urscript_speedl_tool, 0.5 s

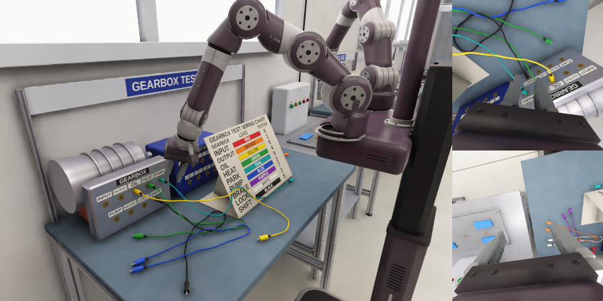R 481 254 1390, 0 100 0, -63 0 -78, 94. L -168 392 789, -36 92 15, -91 -31 -27, 29. Base. Camera 1431, 0 36 93, 100 0 0

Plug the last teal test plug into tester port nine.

speedl(in_tool([0.000, -0.001, 0.000, 0.00, 0.00, 0.00]), a=5) # right
rq_move(0) # right
speedl(in_tool([0.101, -0.195, -0.081, 0.34, 0.38, 0.77]), a=5) # left
rq_move(175) # left
set_base([0.000, 0.000, 0.000])
